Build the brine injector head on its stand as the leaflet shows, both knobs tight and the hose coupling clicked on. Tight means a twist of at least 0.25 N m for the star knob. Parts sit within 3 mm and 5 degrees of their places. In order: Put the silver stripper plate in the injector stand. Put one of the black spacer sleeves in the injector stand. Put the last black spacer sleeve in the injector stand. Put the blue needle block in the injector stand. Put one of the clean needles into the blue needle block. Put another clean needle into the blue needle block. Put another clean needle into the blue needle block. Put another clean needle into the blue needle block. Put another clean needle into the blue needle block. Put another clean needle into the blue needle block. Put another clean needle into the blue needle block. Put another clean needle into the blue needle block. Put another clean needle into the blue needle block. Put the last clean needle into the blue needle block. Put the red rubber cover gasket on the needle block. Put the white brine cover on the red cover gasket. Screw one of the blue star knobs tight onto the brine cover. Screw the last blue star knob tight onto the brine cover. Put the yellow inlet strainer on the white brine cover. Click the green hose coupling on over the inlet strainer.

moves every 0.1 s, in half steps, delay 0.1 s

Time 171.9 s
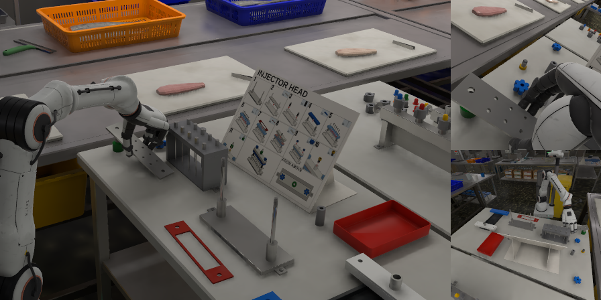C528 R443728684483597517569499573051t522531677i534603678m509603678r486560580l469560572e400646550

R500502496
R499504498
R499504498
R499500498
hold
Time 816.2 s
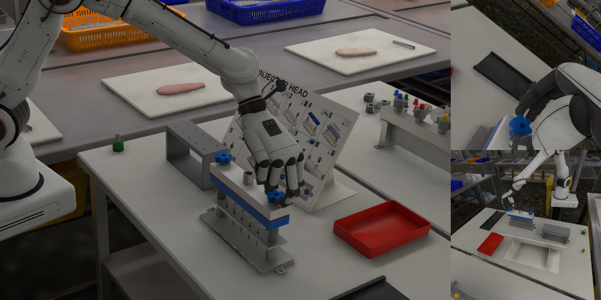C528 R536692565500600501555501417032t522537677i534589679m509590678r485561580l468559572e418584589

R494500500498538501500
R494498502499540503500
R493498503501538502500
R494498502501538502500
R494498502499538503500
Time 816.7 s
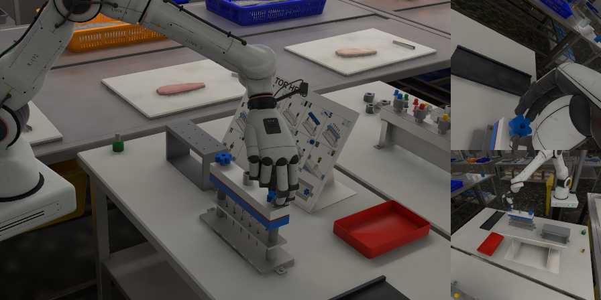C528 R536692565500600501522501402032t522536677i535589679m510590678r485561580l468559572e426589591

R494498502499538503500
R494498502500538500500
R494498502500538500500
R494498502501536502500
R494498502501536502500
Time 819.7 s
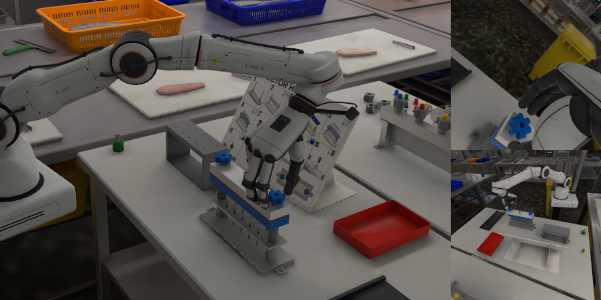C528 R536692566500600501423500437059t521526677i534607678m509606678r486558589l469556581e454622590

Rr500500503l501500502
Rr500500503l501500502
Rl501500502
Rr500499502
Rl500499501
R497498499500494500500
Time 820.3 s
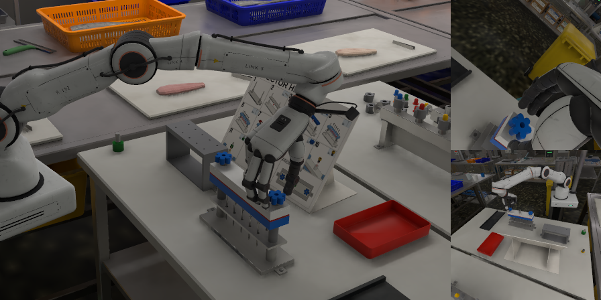C528 R536692566500600501423500437058t521527677i534606678m509606678r486557594l470556584e454622590

R498498501500486500500
R498500501499476498500
R498500501499468498500
R496498501499464498500
R496496500500462500500
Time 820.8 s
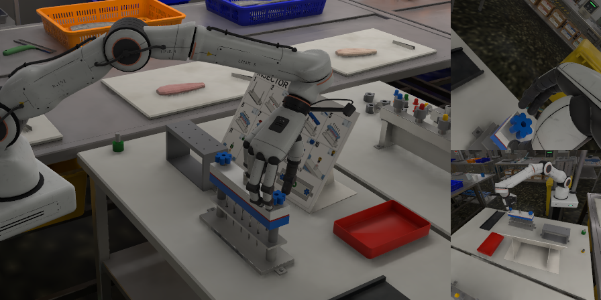C528 R536693566499600501438501422058t521527677i534606678m509606678r486557594l469555584e451615591

R497496499500462500500
R498494501499462498500
R496496501499464498500
R496496501499462498500
R496496500499462498500
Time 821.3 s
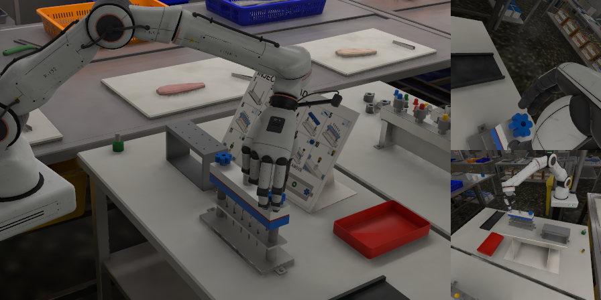C528 R536693566499600501469501405058t521527677i534606678m509606678r486557594l469555584e442603593

R496494501499464498500
R498496501499464498500
R497496499500462500500
R496496500500462500500
R497496499499464498500
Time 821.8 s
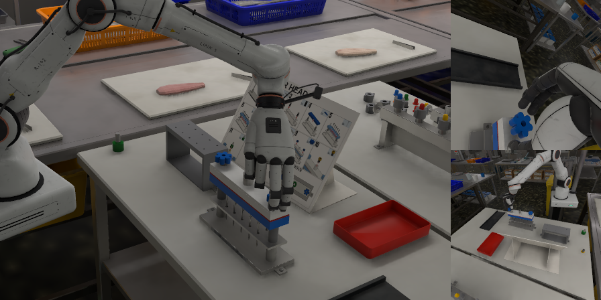C528 R535693566498600501505501400058t521527677i534606678m509606678r486557594l469555584e432594593

R497496499499464498500
R497496499499464498500
R497496499501462497500
R496498500502462499500
R496498500500464500500
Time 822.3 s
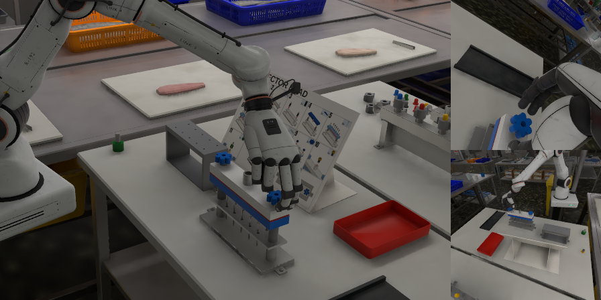C528 R535692566499600500541501409058t521527677i534606678m509606678r486557594l469555584e423587591

R497496499499464498500
R497496499501464497500
R497498499501462497500
R498498501501462497500
R498498501502464499500
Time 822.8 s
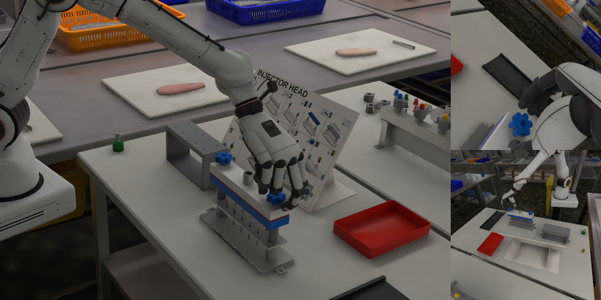C528 R535693565499600500570501429058t521527677i534606678m509606678r486557594l469555584e416583588

R499496498500464500500
R499496498500464500500
R498498501502462499500
R496500500502462499500
R497498499501466497500
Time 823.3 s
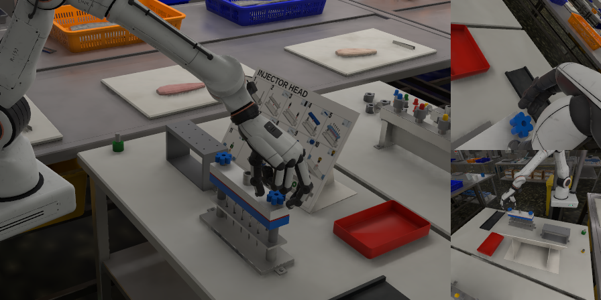C528 R535693565498600499591501458058t521527677i534606678m509606678r486557594l469555584e412581586

R500496500501468497500
R497498499502468499500
R497498499503468501500
R498498501502468499500
R499498503502466499500
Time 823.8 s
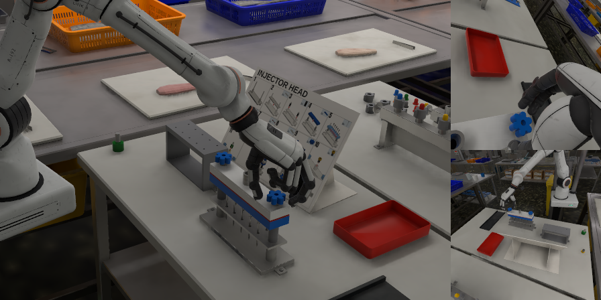C528 R535692565499600498599501489058t521527677i534606678m509606678r486557594l469555584e412581582

R498498501503464501500
R499498503504462500500
R499498503504462499500
R499498503502462499500
R499498503502462499500
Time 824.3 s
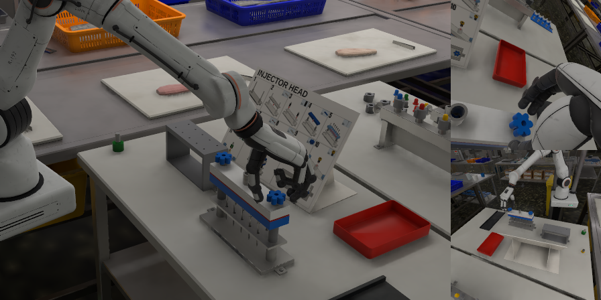C528 R535692564500600498597501524058t521527677i534606678m509606678r486557594l469555584e414583579

R499500503504462500500
R499500503503464501500
R499498503503462501500
R497498503503462501500
R496498501503464501500
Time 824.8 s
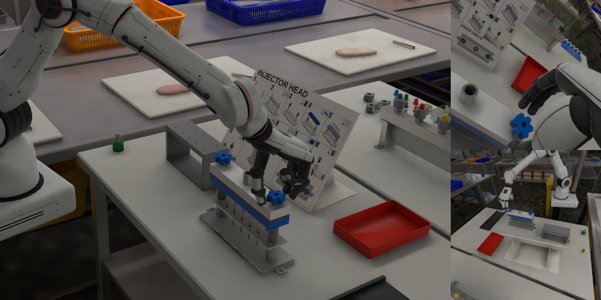C528 R535692565500600498582501557058t521527677i534606678m509606678r486557594l469555584e420587574

R498498501503464501500
R498498501503464501500
R496500501501462502500
R496498501501462502500
R496498501501462502500
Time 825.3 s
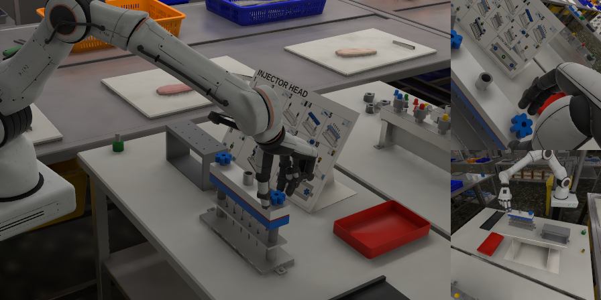C528 R535692564501600498557501582058t521527677i534606678m509606678r486557594l469555584e428593570

R496498500501464502500
R498500501501462502500
R498500501501462502500
R498500501501462504500
R498498501501462502500
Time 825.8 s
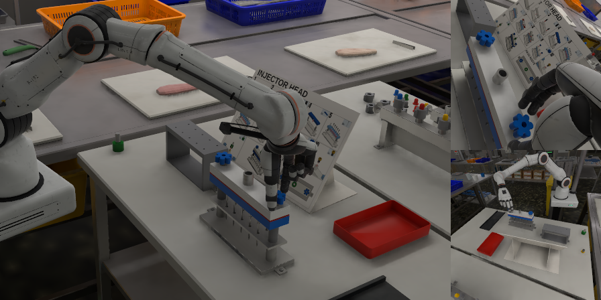C528 R535692564502600499524501597058t521527677i534606678m509606678r486557594l469555584e437602567

R499500503501464502500
R497500503501464502500
R497500503501466502500
R497498503499474503500
R496498501500484504500
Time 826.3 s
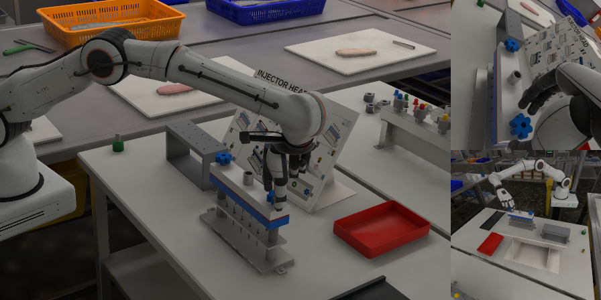C528 R536692564502600500490500600058t521527677i534606678m509606678r486557594l469555584e445613565

R496500501
R496500501501498502500
hold
hold
R498498501498502501500
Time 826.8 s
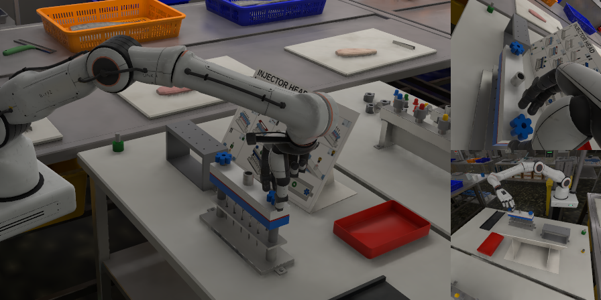C528 R536692565501600500485500599058t521527677i534606678m509606678r486557594l469555584e448617565

R499498503t500503500i500496500m500497500
Rt500505500i500494500m500495500
Ri500494500m500495500
Rt500504500i500494500m500494500
Rt500504500i500494500m500494500
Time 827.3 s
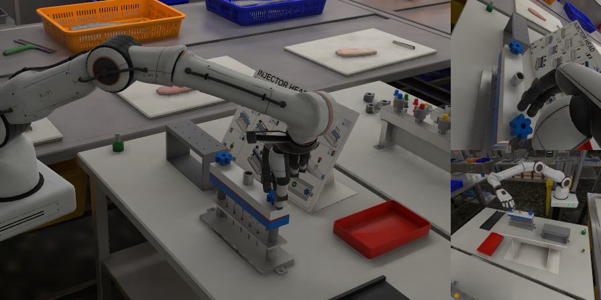C528 R536692565500600499486501599048t522531677i534600678m509601678r486557594l469555584e448617566

Rt500504500i500494500m500494500
Rt500504500i500494500m500494500
Rt500504500i500494500m500494500
R496498501t500499500i500494500m500494500
Ri500499500m500498500
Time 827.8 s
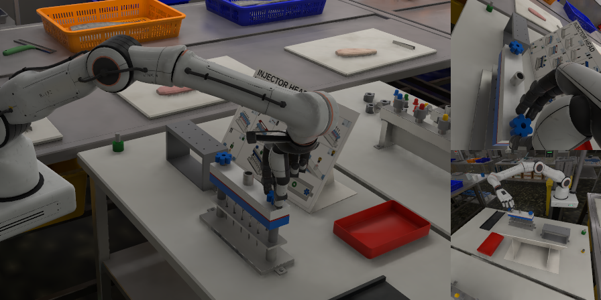C528 R536692565500600499486501599035t522535677i534591679m509592678r486557594l469555584e448617566

Rt500507499i499497499m499498499r500500499l501500499
Rt501515497i499496498m499496498r500500496l501501497
Rt501519496i499493498m499494497l501501496
Rt502517496r500500496l501501496
Ri499492498m500493497r500500496l501501496
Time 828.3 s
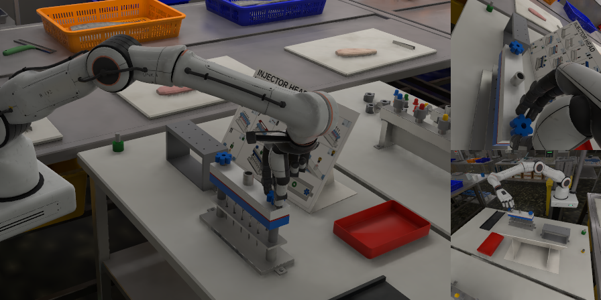C528 R536692565500600499486501599033t521536676i534590678m509591678r486557590l470556581e448617566

Rr500500496
Rr500501496l500501497
R496496501500502500500r500501496l500501497
R496498501500508500500
R496498501502514499500r500501496l500501497
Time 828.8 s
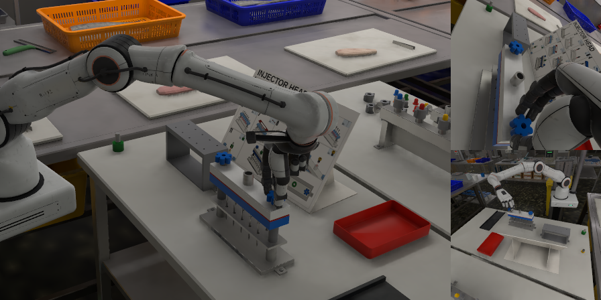C528 R536692565500600499487501599032t521536676i534590678m509590678r486558584l470558576e448617566

R496498501501524497500
R498498501499534498500
R496498501500538500500r499502498l500501498
R496498500500538500500
R496498500499538498500
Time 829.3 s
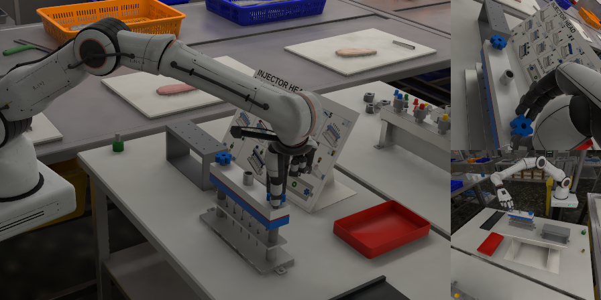C528 R536693565499600499515501599032t521536676i534589678m509590678r486559580l469559573e442608566

R496498501499538498500m500493498r500502499
R498498501501540497500
R497498499501538497500
R496498500499538498500
R496498500499540498500
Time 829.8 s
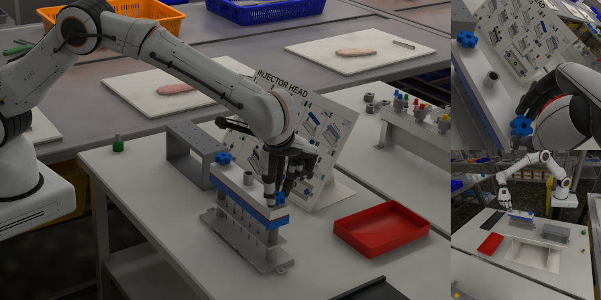C528 R536693565499600500548501588032t521537676i534589678m509591678r486561579l469560572e433598568

R496498500499540498500
R497498499499538498500
R497498499497538499500
R496498500497538499500
R496498500499538498500
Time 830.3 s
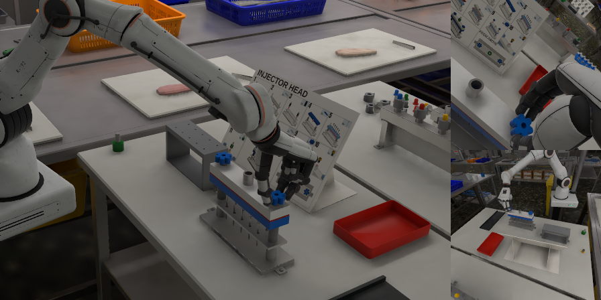C528 R536693565499600500577501564032t521537676i534590678m509591678r486561579l469560572e425590571

R495498498499538498500
R496498500497538499500
R496498500497538499500
R496500500498538501500t504515497i498491497
R496500500498536501500
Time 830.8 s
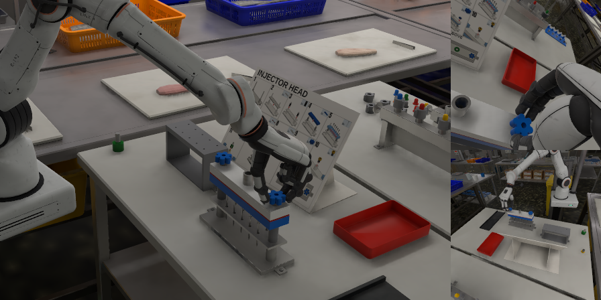C528 R536693565500600500594500533032t521537676i534590678m509591678r486561579l469560572e417585576

R496498500497538499500
R494498500497538499500
R494498500498536501500
R494498500498534501500
R494498500498534501500
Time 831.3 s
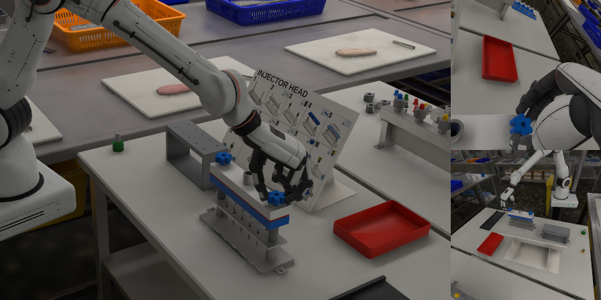C528 R535693565499600500600501499032t523538676i534591678m509591678r486561579l469560572e413582580

R494498500498534501500
R494498500498534501500t501514497i498489497m499491497
R494498502498532501500
R494498500498532501500
R496498500498536501500
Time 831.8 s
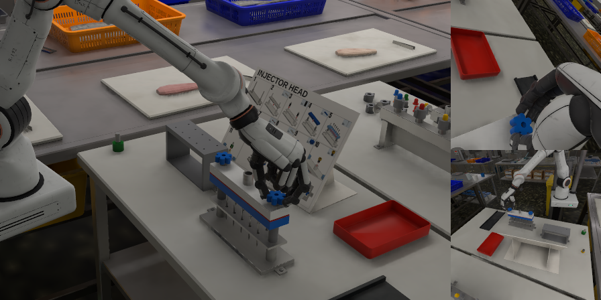C528 R535693565500600500595501468032t523538676i533591678m508591678r486561579l469560572e411581584

R496500500498538501500
R496498500498538501500
R496498500498538501500t500513497i499489497m500492497
R496498500499538503500
R496498500499538503500
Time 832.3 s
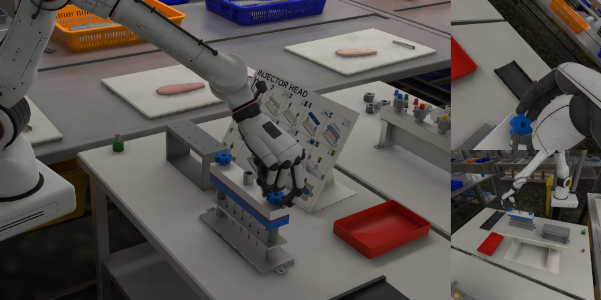C528 R535693565500600501577500437032t523538676i534591678m508591678r486561579l469560572e414582587

R494498500498538501500
R494498500498538501500
R494498500498538501500
R494498500499538503500
R494498500499538503500
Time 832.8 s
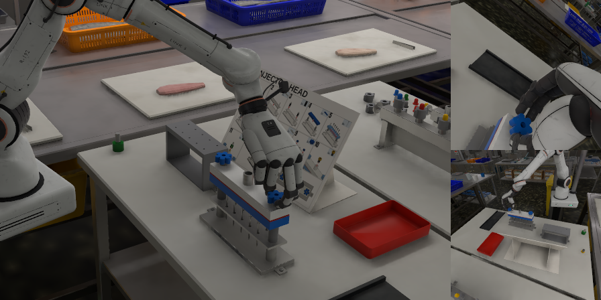C528 R535692565500600500550500413032t523538677i534591678m509591678r486561579l469560572e419584590

R494498500501538502500
R494498500500538500500t499514497
R494498500498538501500
R494498500499538503500
R494498500501538502500
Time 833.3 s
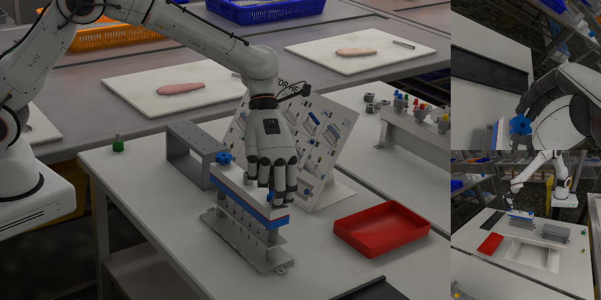C528 R536693565500600500516500401032t522538677i534591678m509591678r486561579l469560572e427590592

R494498500501538502500
R494498502500538500500
R494498502500536500500
R494498502501536502500
R496498500501538502500
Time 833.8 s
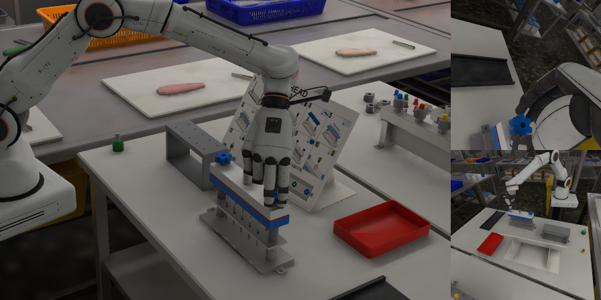C528 R536693565500600501481501402032t522538677i534591678m509591678r486561579l469560572e436597593

R496498500501538502500t498514497m500492497
R494498502501538502500
R494498502500538500500
R494498502500538500500
R494498502501536502500
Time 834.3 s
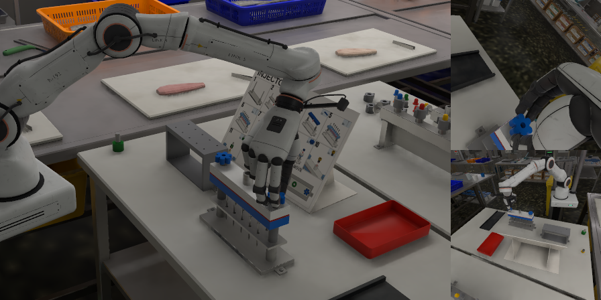C528 R536692565500600500446501416032t521538677i534590678m509591678r486561579l469560572e446608592

R494498502501536502500
R494498502500534500500
R494498502500526500500
R494498500503516501500
hold
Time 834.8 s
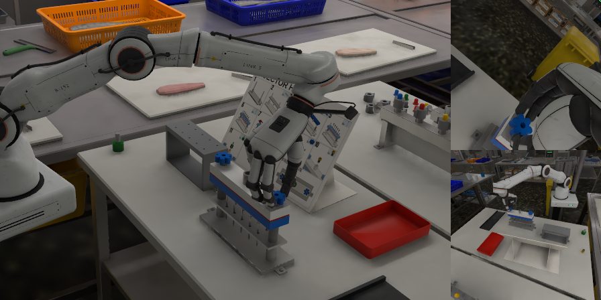C528 R536693565500600500424501435032t521537677i534590678m509591678r486561579l469560572e453620590

R494498502500502500500
hold
hold
R496498501t500510498i499494499m500496499
Rt500502500i500499500m500499500
Rt500499500i500501500m500501500
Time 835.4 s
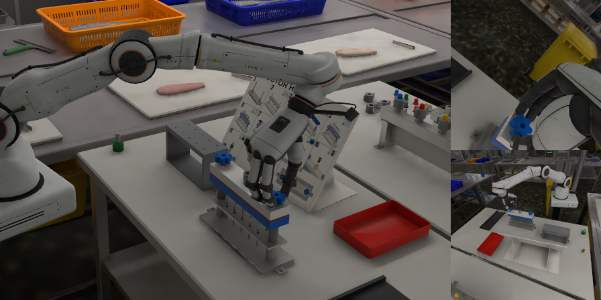C528 R536693565500600501422501437032t521537677i534590678m509590678r486561579l469560572e454621590

Rt500499500i500501500m500501500
Rt500498500i500502500m500502500
Rt500498500i500502500m500503500
Rt500494499i499509499m500508499r500499502l500499502
Rt500490499i499513499m500513499r500495505l501496504
Rt500493500m500511500r500499507l500498506
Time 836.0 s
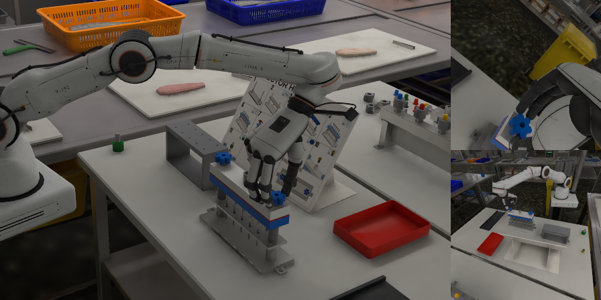C528 R536693566500600501423501437044t521532677i534597678m509597678r486560581l469559573e454621590

Rt500497500i500506500r500499505l501497506
Rr500499503l501499508
Rr500501505
Rr500501505l500501504
Rr500501504l500500502
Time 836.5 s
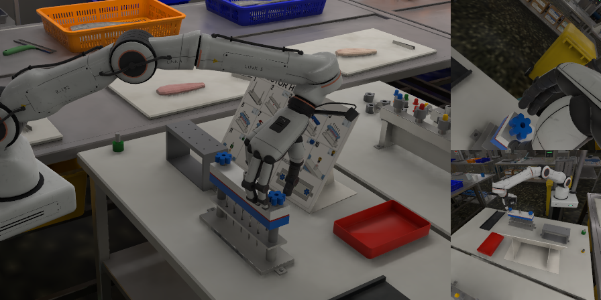C528 R536693565500600501423501437058t521527676i534606678m509606678r486558589l470555583e454621590

hold
Rr500499502
hold
R496498501500498500500r500499501
R496496501500492500500r500499501
R498496501500484500500
R498496501500474500500
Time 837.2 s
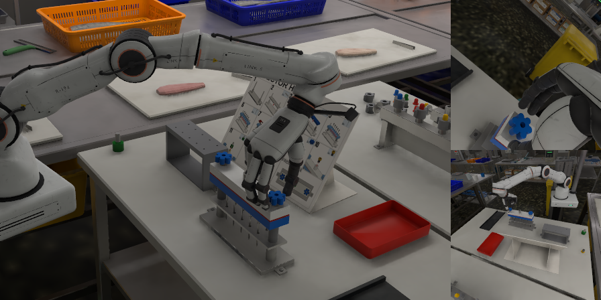C528 R536693566500600501425500434058t521527676i534606678m509606678r486557593l469555585e454620590

R498498501500466500500
R497496499499462498500
R497496499499462498500
R498496501499462498500
R498496501499462498500
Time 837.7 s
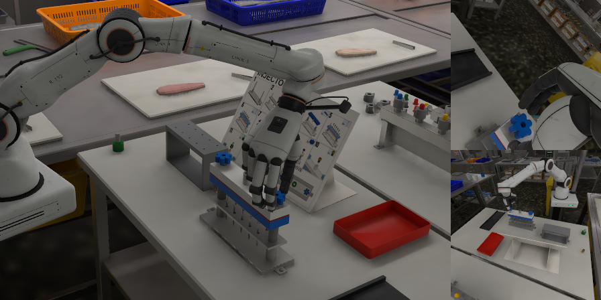C528 R536693565499600501448500414058t521527676i534606678m509606678r486557594l469555585e447609592

R496494500499464498500
R496494500500464500500
R497496499500462500500
R498496501499462498500
R497496499499464498500
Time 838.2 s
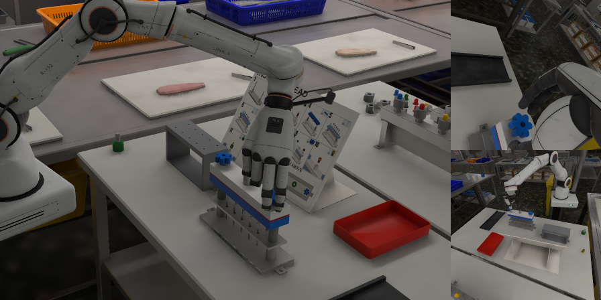C528 R535693566498600501483501402058t521527676i534606678m509606678r486557594l469555585e438599593

R497496499499464498500
R497496499499464498500
R496496501499464498500
R496496500499462498500
R497496499502462499500
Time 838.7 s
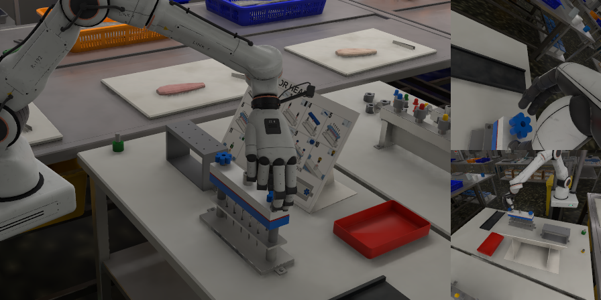C528 R535693566499600500518500402058t521527676i534606678m509606678r486557594l469555585e428591592

R497496499502464499500
R497496499499464498500
R498496501499464498500
R497496499501462497500
R497498499501462497500
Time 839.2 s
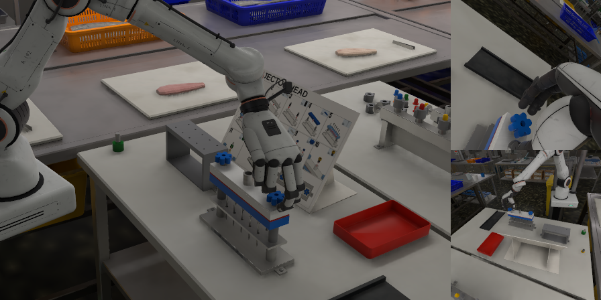C528 R535693565498600500552501414058t521527676i534606678m509606678r486557594l469555585e420585590

R498498501499464498500
R498496501500464500500
R498496501502464499500
R497496499502464499500
R497498499502462499500
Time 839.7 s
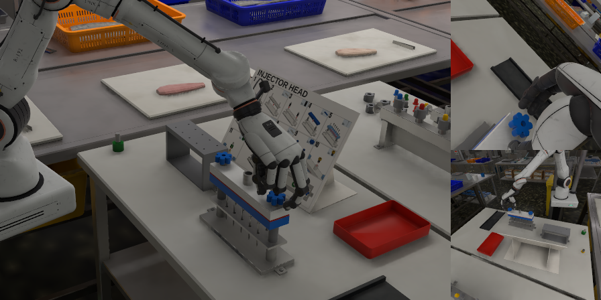C528 R535692565498600499579501438058t521527676i534606678m509606678r486557594l469555585e414582587

R497498499502462499500
R496498500502464499500
R498498501501466497500
R498498501501468497500
R497498499502470499500
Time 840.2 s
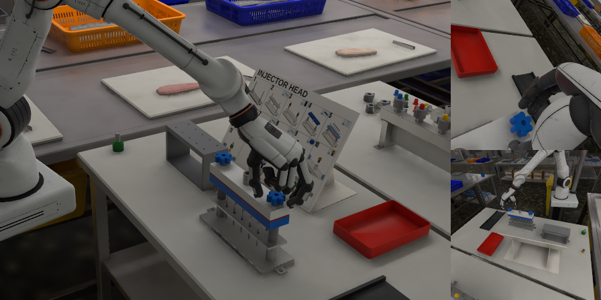C528 R535693565499600499595501470058t521527676i534606678m509606678r486557594l469555585e411581584

R500498500502468499500
R500498500503468501500
R498498501503466501500
R498498501502466499500
R499498503504464499500
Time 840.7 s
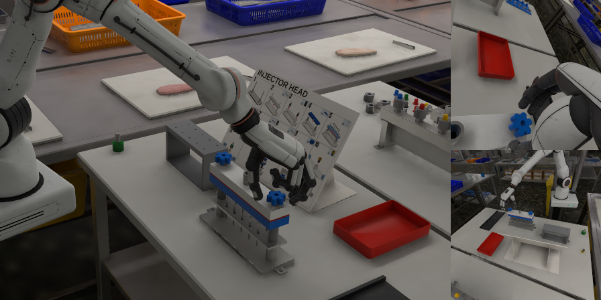C528 R535692564499600498600501500058t521527676i534606678m509606678r486557594l469555585e412581581

R499498503504462499500
R499498503502462499500
R498498501503464501500
R497498503503462501500
R498500501503462501500
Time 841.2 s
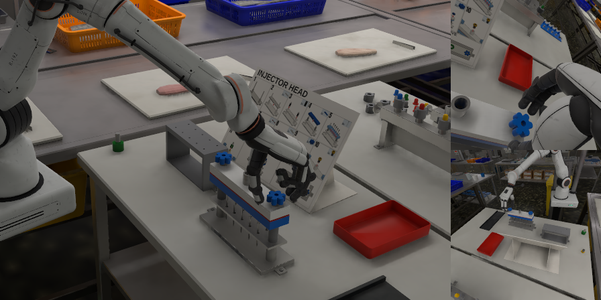C528 R535692564500600498594501535058t521527676i534606678m509606678r486557594l469555585e416584577

R499500503503462501500
R499500503503462501500
R498500501503462501500
R496498501503464501500
R497498503503464501500
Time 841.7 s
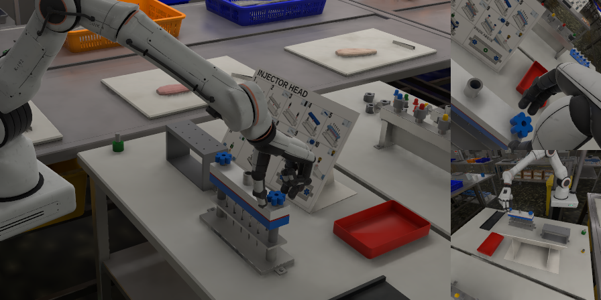C528 R535693564500600498575501566058t521527676i534606678m509606678r486557594l469555585e424589572

R497498503503462501500
R498498501501462502500
R497498499501464502500
R496498501501464502500
R496500501501464502500
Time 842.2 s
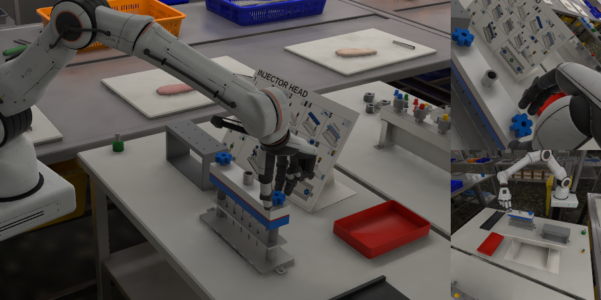C528 R535692564501600498547501588058t521527676i534606678m509606678r486557594l469555585e432597568

R496500501501462502500
R498498501501462502500
R499498503501462504500
R497500503501464504500
R496500501501462502500
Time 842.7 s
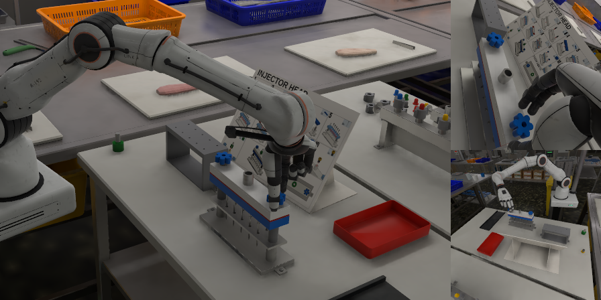C528 R536692564502600499513501599058t521527676i534606678m509606678r486557594l469555585e441607566

R496498501499466503500
R497498503499476503500
R497500503499486503500
R496500501501494502500
hold
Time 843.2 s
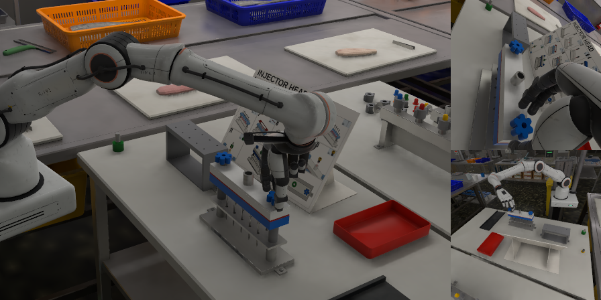C528 R536693564502600499486501599058t521527676i534606678m509606678r486557594l469555585e447616565

hold
hold
R497498503
Rt500503500i500498500m500497500
R497498503t500505500i500496500m500495500
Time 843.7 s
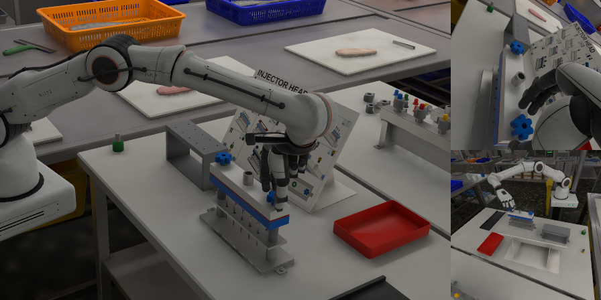C528 R536693565501600500485500599058t521527676i534606678m509606678r486557594l469555585e448617565

Rm500494500
Rt500504500i500496500m500494500
Rt500504500i500496500m500494500
Rm500494500
Rt500504500i500496500m500494500
